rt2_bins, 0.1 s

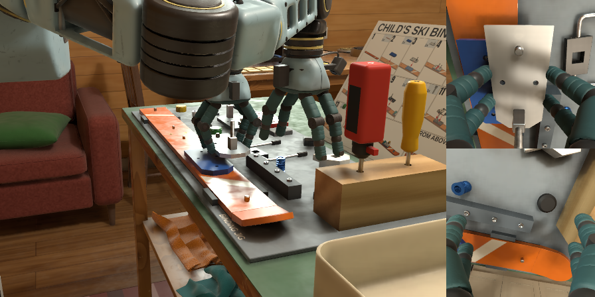R 457 -295 919, 0 0 -100, 26 -97 0, 112, tips 19 -66 131, 19 66 131, -19 66 131, -19 -66 131. L 395 -124 873, 0 0 -100, 100 0 0, 53, tips 19 33 130, 19 -36 131, -19 -36 131, -19 33 131. Base. Camera 89 -955 1140, 32 90 -30, 94 -34 0

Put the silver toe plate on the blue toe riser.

0 128 128 128 128 128 128 0 128 128 128 128 128 128 128 128 128 128 128 128 120 125 127 128 128 128 168 128 128 128 128 128 128 128 128 128 128 128 128 128 128 128
